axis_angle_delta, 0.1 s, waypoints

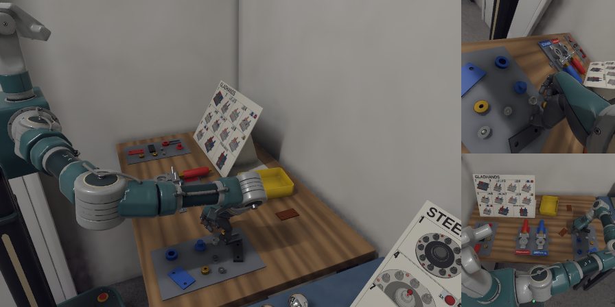R 403 -483 910, 0 0 -100, -19 98 0, 16, tips 17 25 107, 17 68 108, 6 43 74, -10 40 66, -22 39 59. Base. Camera 51 -1087 1530, 49 74 -46, 83 -56 -1

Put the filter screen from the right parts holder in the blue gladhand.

position: 0.1 0.2 -1.7; rotation: -0.98 0.13 0.16 0.3; gripper: 1.6; thumb: 0.0 0.0 0.0; index: 0.0 0.0 0.0; middle: 0.0 0.0 -0.1; ring: 0.0 0.0 0.0; little: 0.0 0.0 0.0
base: 0.0 0.0 0.0
